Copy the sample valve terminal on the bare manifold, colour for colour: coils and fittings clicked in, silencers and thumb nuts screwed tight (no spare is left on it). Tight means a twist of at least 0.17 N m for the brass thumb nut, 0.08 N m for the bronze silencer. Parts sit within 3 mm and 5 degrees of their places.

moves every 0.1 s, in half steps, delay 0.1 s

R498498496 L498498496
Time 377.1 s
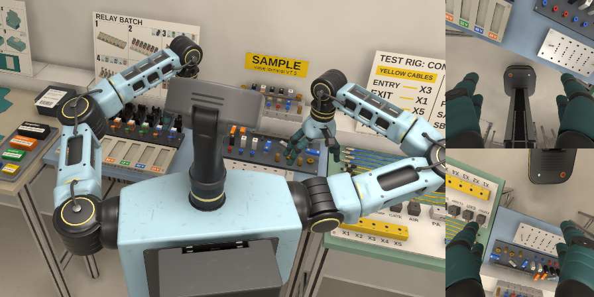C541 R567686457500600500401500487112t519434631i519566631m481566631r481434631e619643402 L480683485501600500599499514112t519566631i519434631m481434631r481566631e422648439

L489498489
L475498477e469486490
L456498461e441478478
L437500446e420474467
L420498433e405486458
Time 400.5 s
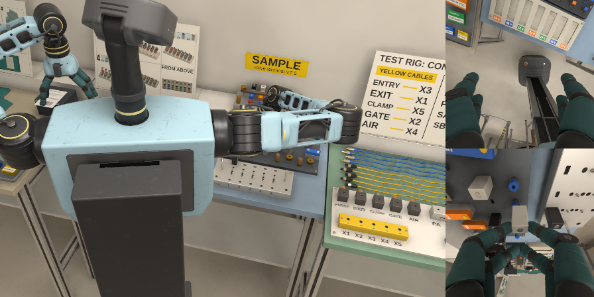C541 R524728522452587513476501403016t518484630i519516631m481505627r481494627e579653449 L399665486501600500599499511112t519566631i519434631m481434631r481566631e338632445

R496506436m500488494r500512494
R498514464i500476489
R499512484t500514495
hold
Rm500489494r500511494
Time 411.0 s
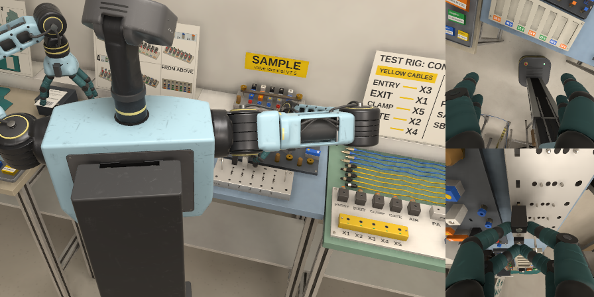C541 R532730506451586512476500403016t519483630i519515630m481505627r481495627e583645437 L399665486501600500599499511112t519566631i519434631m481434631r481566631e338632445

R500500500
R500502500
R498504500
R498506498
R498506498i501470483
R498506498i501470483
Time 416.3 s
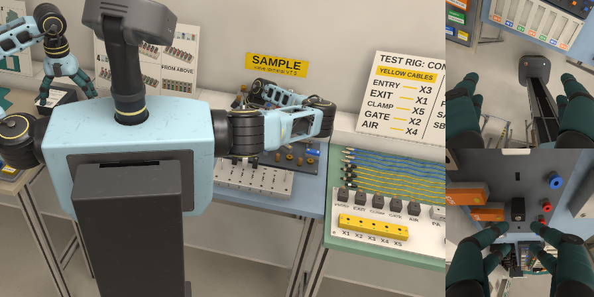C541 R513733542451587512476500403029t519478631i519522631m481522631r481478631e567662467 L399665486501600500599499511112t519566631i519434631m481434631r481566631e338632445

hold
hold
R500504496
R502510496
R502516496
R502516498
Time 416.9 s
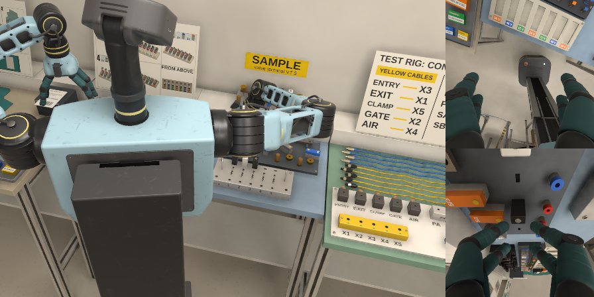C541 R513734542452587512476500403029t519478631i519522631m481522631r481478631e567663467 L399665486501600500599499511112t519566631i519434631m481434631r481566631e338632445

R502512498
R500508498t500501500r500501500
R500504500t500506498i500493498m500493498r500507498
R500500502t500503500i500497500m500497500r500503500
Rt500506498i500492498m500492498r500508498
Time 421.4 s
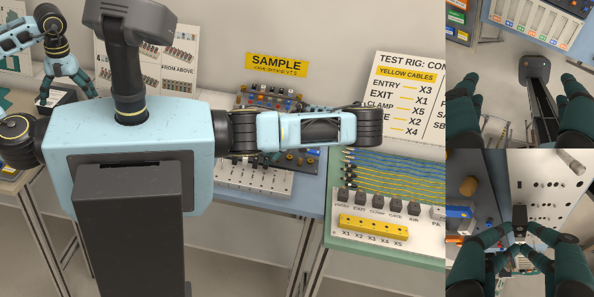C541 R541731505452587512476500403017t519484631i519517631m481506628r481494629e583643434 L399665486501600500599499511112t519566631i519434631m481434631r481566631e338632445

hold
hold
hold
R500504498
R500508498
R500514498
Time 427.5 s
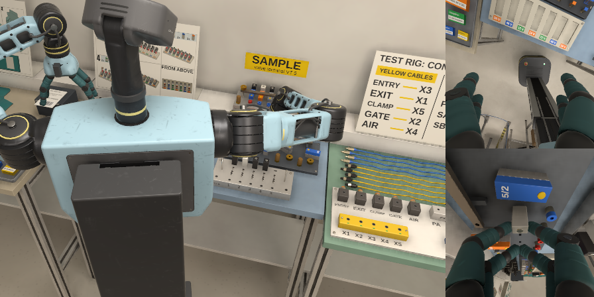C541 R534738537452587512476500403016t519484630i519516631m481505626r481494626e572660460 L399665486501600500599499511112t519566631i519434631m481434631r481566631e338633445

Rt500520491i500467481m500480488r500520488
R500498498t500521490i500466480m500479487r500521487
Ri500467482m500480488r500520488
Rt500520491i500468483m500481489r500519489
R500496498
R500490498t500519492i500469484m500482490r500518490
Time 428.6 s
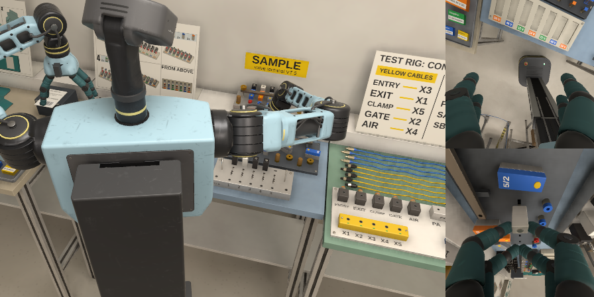C541 R534731537452587512476500403016t519485630i519516631m481505627r481494627e574658459 L399665486501600500599499511112t519566631i519434631m481434631r481566631e338633445

R533434424i500473487m500486492r500515492
R544456397t500516494
R553480381
R555494374
R553504383i500474487m500487492r500514492
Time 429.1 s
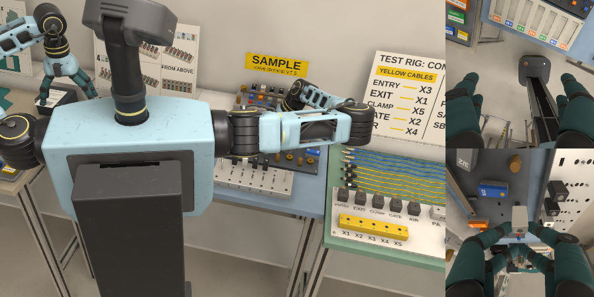C541 R543720519452587513476501403016t519484630i519516631m481505627r481494627e582648442 L399665486501600500599499511112t519566631i519434631m481434631r481566631e338633445

R546514397
R530532430t500515494i500475488m500488493r500513493
R514548463
R503546486
R500536496
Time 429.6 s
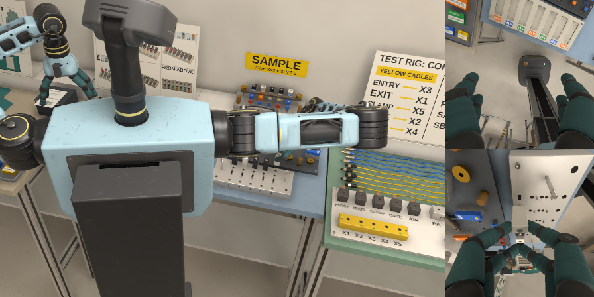C541 R550726502451587512476500403016t519484630i519516631m481505627r481494627e584639429 L399665486501600500599499511112t519566631i519434631m481434631r481566631e338633445

hold
hold
hold
hold
hold
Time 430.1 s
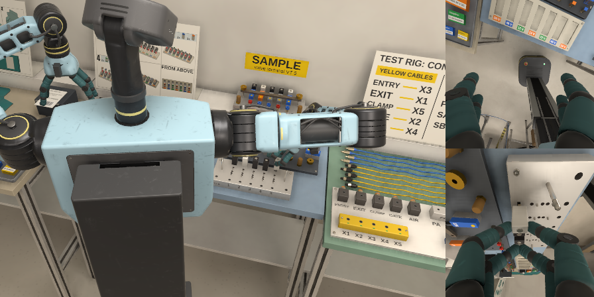C541 R550730502452587512476500403016t519484630i519516631m481505627r481494627e584641431 L399665486501600500599499511112t519566631i519434631m481434631r481566631e338633445

R498502500
R498506500
R498508500
R498506500
R498506498
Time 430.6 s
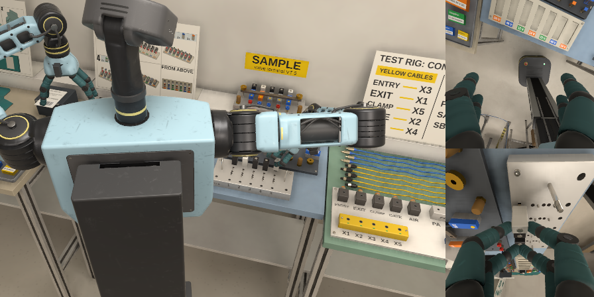C541 R550731503452587512476500403016t519484630i519516631m481505627r481494627e584641431 L399665486501600500599499511112t519566631i519434631m481434631r481566631e338633445

R498506498
R498506498
hold
hold
hold
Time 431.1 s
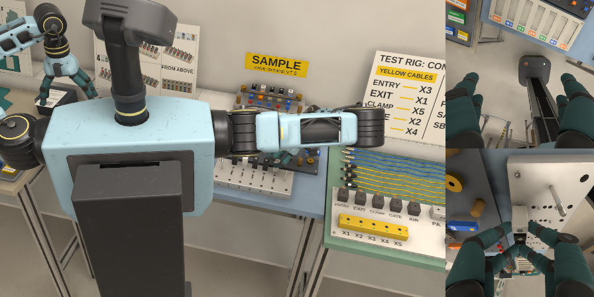C541 R550732503452587512476500403016t519484630i519516631m481505627r481494627e584642432 L399665486501600500599499511112t519566631i519434631m481434631r481566631e338633445

R500504498
R500510498
R500514498
R500514498
R500512498
R500512498
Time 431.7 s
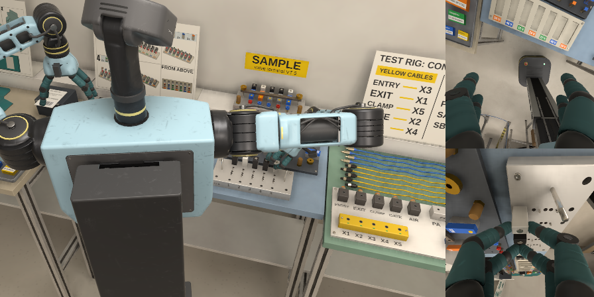C541 R550734503452587512476500403016t519484630i519516631m481505627r481494627e584643433 L398665486501600500599499511112t519566631i519434631m481434631r481566631e338632445

hold
R500510498
R500506498
R500500498
R500498498
R500494498
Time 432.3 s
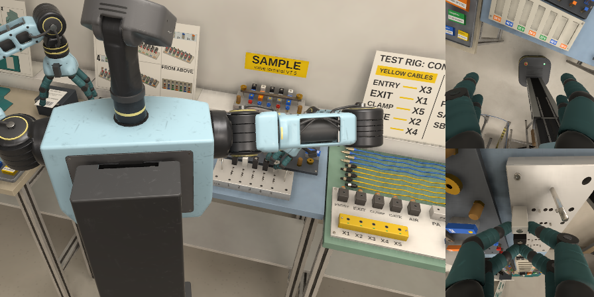C541 R550734503452587512476500403016t519484630i519516630m481505627r481494627e584643433 L398666486501600500599499511112t519566631i519434631m481434631r481566631e338633445

hold
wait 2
R500498498t500508498i500486495m500493497r500507497
Rt499500500i500501500m500499500r500499500
Rt500498500i500502500m500502500r500498500
R500496498t500496500i500504500m500504500r500496500
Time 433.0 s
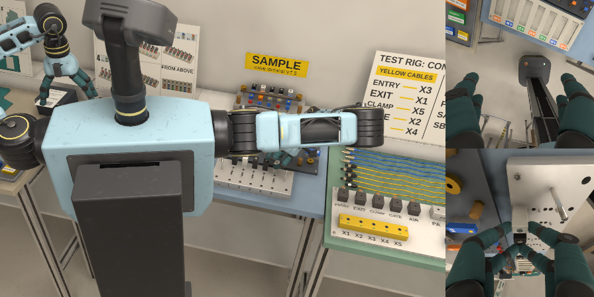C541 R550733503452587512476500403019t518483631i519518631m481505628r481492628e584642433 L399665486501600500599499511112t519566631i519434631m481434631r481566631e338632445

R500492498t500496500i500503500m500504500r500497500
R500482498r500497500
R498464498t500499500m500508502r500493502
R494450500500496500500m500510503r500492503
R477448509500474494500t500499500m500510503r500492503
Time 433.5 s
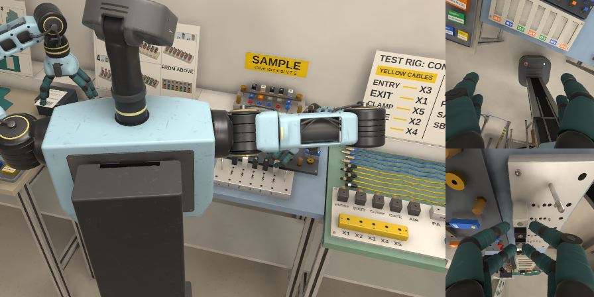C541 R550730503452587512476500403026t519479631i519521631m481512628r481486628e584641431 L399665486501600500599499511112t519566631i519434631m481434631r481566631e338633445

R457456521499448486500t500500501r500494502
R434474534501422478500t500500501m500504501
R422488543502404472500t500501500
R417498545508394469500e467560612
R419500545512390469500i500499500
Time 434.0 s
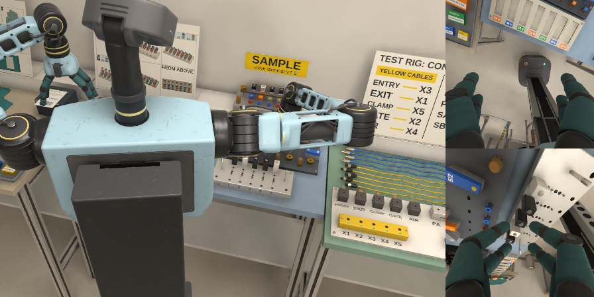C541 R539723508463592492524501403026t519479631i519521631m481520631r481480631e582647441 L399665486501600500599499511112t519566631i519434631m481434631r481566631e338633445

R421500545518388471500
R424504543523388475500
R427512544527388480500
R429524544529392484500
R436544540527402488500
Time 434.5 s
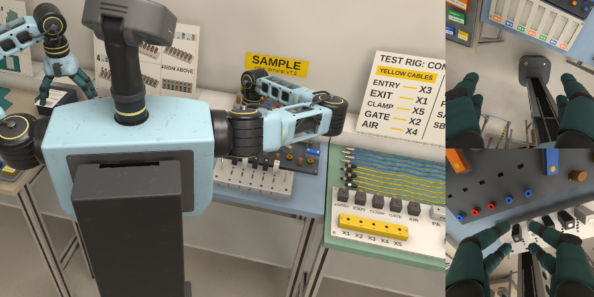C541 R523725518492599487589501454025t519479631i519521631m481521631r481479631e572656462 L398665486501600500599499511112t519566631i519434631m481434631r481566631e338633445

R448562533524418495500t500501500i500498500m500499500r500501500
R465572520518442499500i500499500
R480568507512466499500
R492552500i500501500
R496536496
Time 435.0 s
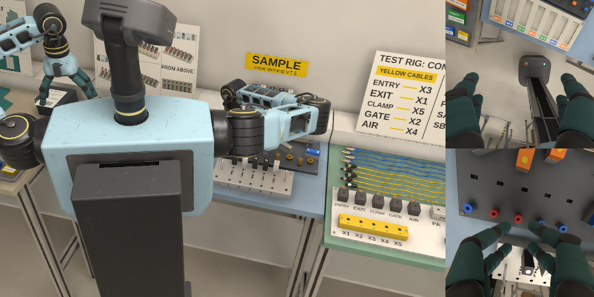C541 R514738524500600499600500501023t519480631i519519631m481520631r481480631e565662470 L398665486501600500599499511112t519566631i519434631m481434631r481566631e338633445

R498518498502500502500
hold
hold
hold
R502504496
R502510496
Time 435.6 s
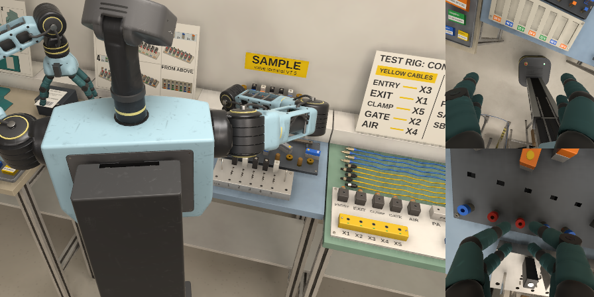C541 R514741524500600500600500502024t519480631i519520631m481520631r481480631e564664470 L398665486501600500599499511112t519566631i519434631m481434631r481566631e338633445

R502516498
R500516500
R500512500
R500508498
hold
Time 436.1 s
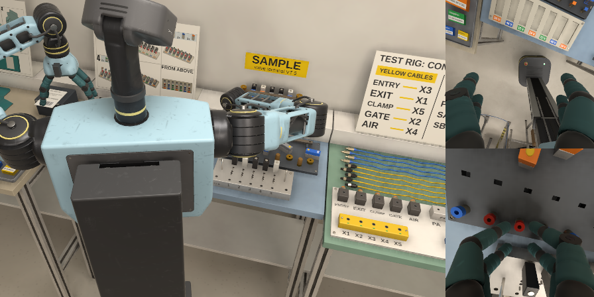C541 R514744524499600500600501502024t519480631i519520631m481520631r481480631e563665470 L398665486501600500599499511112t519566631i519434631m481434631r481566631e338633445

hold
hold
Rt500505500i500495500m500496500r500505500
hold
Rt500505500i500495500m500496500r500505500
Rt500505500i500495500m500496500r500505500
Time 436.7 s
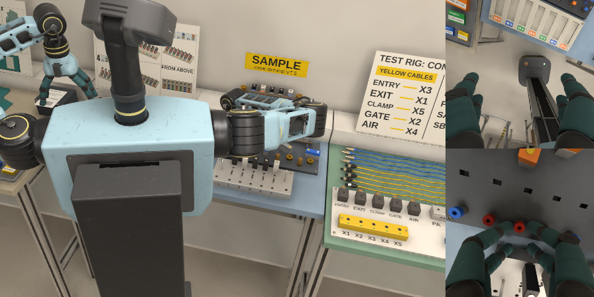C541 R514745524500600500600500502018t519484631i519517631m481517631r481483631e563665470 L398665486501600500599499511112t519566631i519434631m481434631r481566631e338633445

Rt500504500i500495500m500496500r500505500
Rt500501500m500496500
Rt500502499i500497499m500499499r500502499
R500500498t500505498i500492497m500495498r500505498
Rt500507497i500491496m500494497r500506497
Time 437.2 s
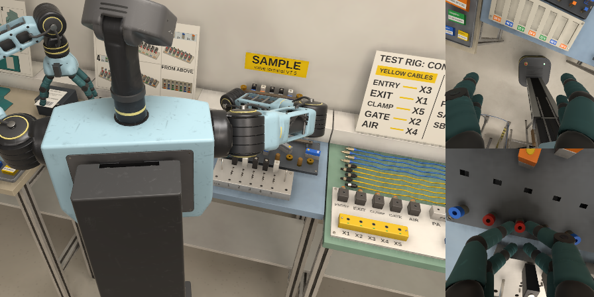C541 R514745524500600500600500502011t519487631i519514632m481513631r481489631e563665470 L398665486501600500599499511112t519566631i519434631m481434631r481566631e338633445

Rm500494498r500506498
Rt500506498
hold
R500494498
R500486498
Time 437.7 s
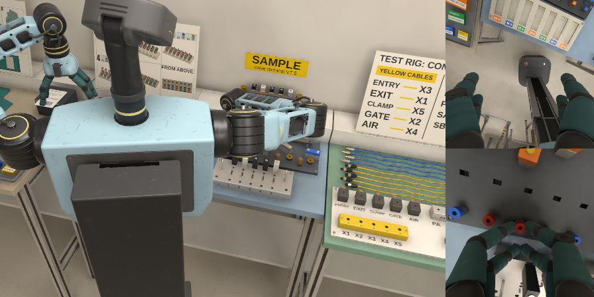C541 R514745524500600500600500502010t519488631i519513631m481508629r481494629e563665470 L398665486501600500599499511112t519566631i519434631m481434631r481566631e338633445

R500468498
R500448498
R499428486500496500500e516468495
R498414468500494500500
R498420436500488500500
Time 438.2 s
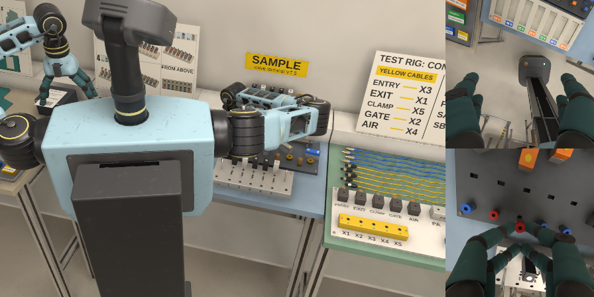C541 R514737524500600500600500502009t519488631i519513631m481508629r481494629e565662469 L398665486501600500599499511112t519566631i519434631m481434631r481566631e338632445

R500440404498482500500
R503464376498476500500
R504482360498474500500
R504498360498474500500
R504514370498476500500
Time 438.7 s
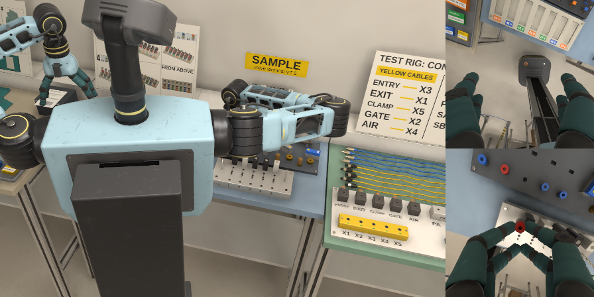C541 R514725504500600501599500516009t519488631i519513631m481508629r481494629e575655458 L398665486501600500599499511112t519566631i519434631m481434631r481566631e338632445

R502532398496480500500
R500552436
R498556472
R499548490
R500530496500500500500
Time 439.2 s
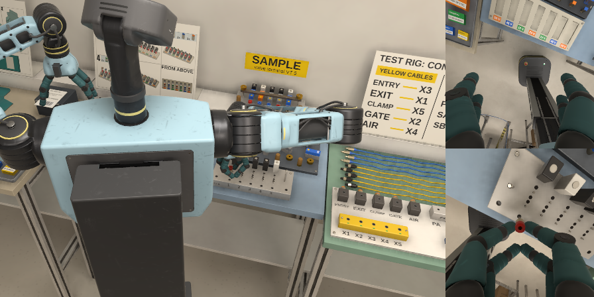C541 R515733485500600500596500528009t519488631i519513631m481508629r481494629e579654450 L398665486501600500599499511112t519566631i519434631m481434631r481566631e338632445

hold
hold
hold
hold
hold
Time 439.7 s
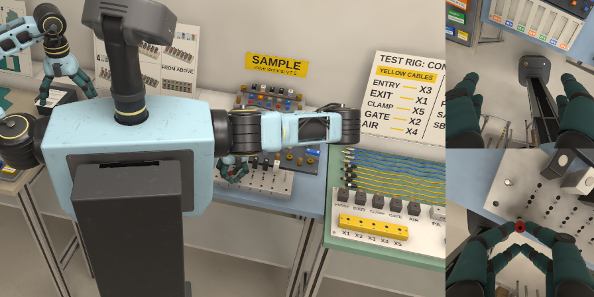C541 R515737484500600500596500528009t519488631i519513631m481508629r481494629e578655450 L399665486501600500599499511112t519566631i519434631m481434631r481566631e338632445

R500504500
R500508500
R500508498
R498508498
R498508498
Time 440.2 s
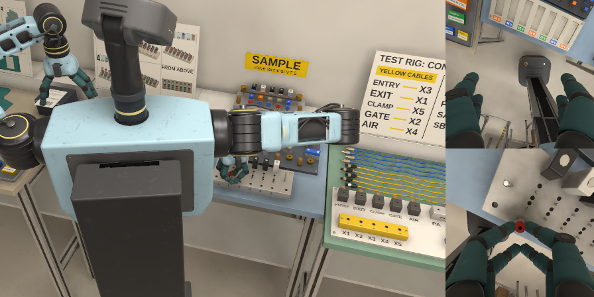C541 R515738484500600500596500528009t519488631i519513631m481508629r481494629e578656450 L399665486501600500599499511112t519566631i519434631m481434631r481566631e338632445

R500508498
hold
hold
hold
hold
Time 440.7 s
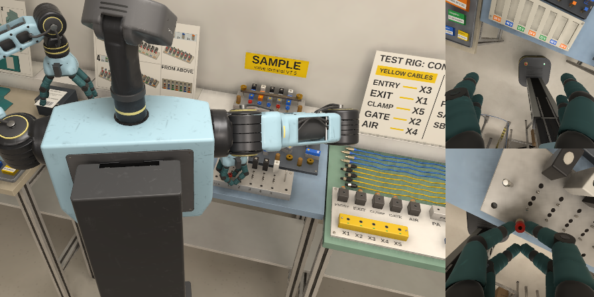C541 R515739484499600500596501528009t519488631i519513631m481508629r481494629e578656451 L399665486501600500599499511112t519566631i519434631m481434631r481566631e338632445

R500504498t500509497i500486494m500494497r500506497
R498510498t500512495i500480491m500488494r500512494
R498514500t500512495
R500514500t500513495m500488495r500512494
R500512498r500511494
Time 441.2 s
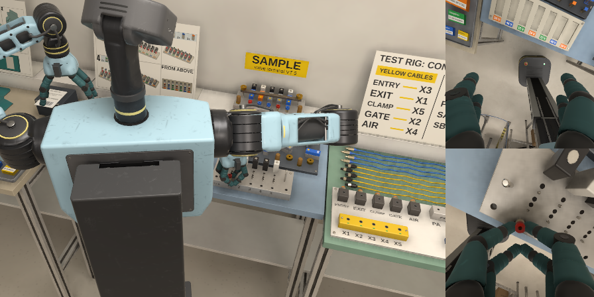C541 R514741485500600500596500528008t518489631i519513631m481507628r481495628e578657451 L398665486501600500599499511112t519566631i519434631m481434631r481566631e338632445

hold
hold
hold
R500504498t500511495i500482492m500490495r500510495
R502500498
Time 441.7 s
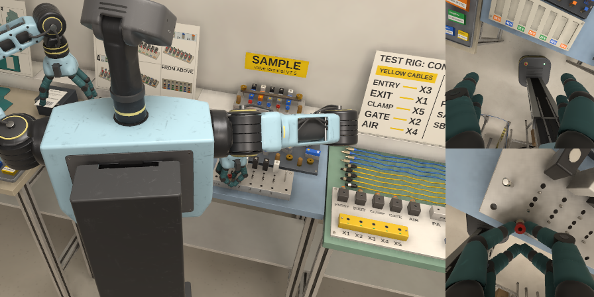C541 R514741484499600501596500528008t518489631i519513631m481506629r481495628e577657451 L398666486501600500599499511112t519566631i519434631m481434631r481566631e338632445

R502498498
R500494498
Rt500512495i500481491m500489494r500511494
hold
hold
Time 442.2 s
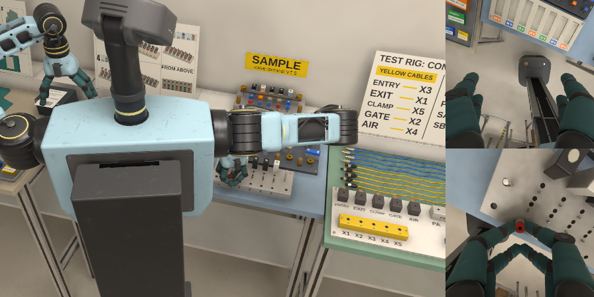C541 R514740484500600500596500528008t518489631i519513631m481506628r481495628e578657451 L399665486501600500599499511112t519566631i519434631m481434631r481566631e338632445

R500500498t500506497i500490496m500494497r500506497
Rt500500499i500501500m500500501r500501500
Rt500498500i500502500m500502500r500498500
Rt500496500i500504500m500504500r500496500
R500492500t500494500i500506499m500507500r500491500
R500484500i500505500m500508501r500490501
R500466500i500502501m500507502r500491502
R502448502t500499501i500500501m500505502
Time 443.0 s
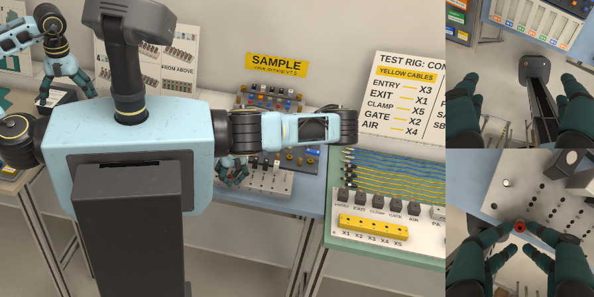C541 R514739485499600500596501528021t518482630i519519631m481513629r481487629e578657451 L399665486501600500599499511112t519566631i519434631m481434631r481566631e338632445

R505428516500504500500m500504501
R508418532500508500500r500498501
R514426561500514500500
R521444587500518500500i500501499m500501500r500498500
R529466608500522500500e482498541
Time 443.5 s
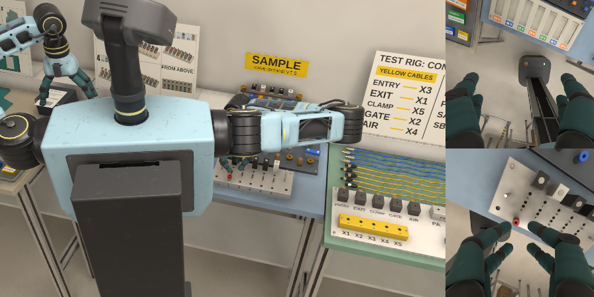C541 R516725490499600500597500524022t518481631i519519632m481519631r481482631e579652450 L398665486501600500599499511112t519566631i519434631m481434631r481566631e338632445

R531486616500524500500t500499500i500501500m500501500
R531508616500524500500
R530530606500522498500
R523558581502516498500
R515580553502512498500
